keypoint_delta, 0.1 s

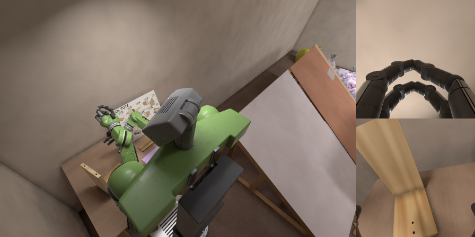R -393 955 597, -50 35 -79, -75 28 60, 126, tips 19 -90 136, 18 90 136, -18 90 136, -18 -90 136. L -402 664 662, -65 -1 76, -67 -46 -58, 0, tips 19 2 145, 18 -6 147, -18 -5 145, -18 3 145. Base. Camera 1158, 3 74 68, 100 -3 0

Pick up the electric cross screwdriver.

R517465547482518505516543530t500499500i500501499m500500500r500500500 L500500500500500500500500500t500466473i500548455m500545459r500456458 B500500500
